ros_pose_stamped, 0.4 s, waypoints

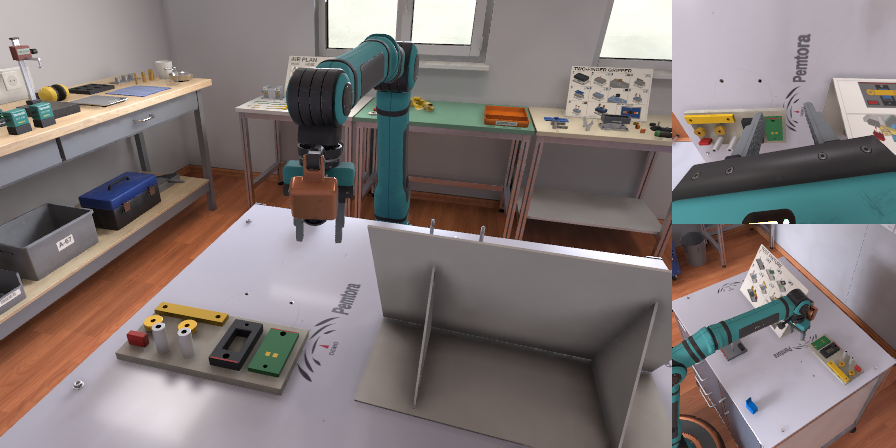R 756 1 157, 9 1 -100, -25 97 -1, 55. Base. Camera 1367 232 520, -84 -28 -47, -31 95 0
pose: {position: {x: 0.7561, y: 0.0007, z: 0.1566}, orientation: {x: -0.128, y: 0.991, z: 0.000, w: 0.046}}
gripper: {position: 0.0547}
base: {forward: 0.0000, left: 0.0000, turn_left: 0.000}

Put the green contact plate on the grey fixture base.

pose: {position: {x: 0.8855, y: -0.0202, z: 0.1067}, orientation: {x: -0.028, y: 1.000, z: -0.001, w: 0.005}}
base: {forward: 0.0000, left: -0.0001, turn_left: 0.000}
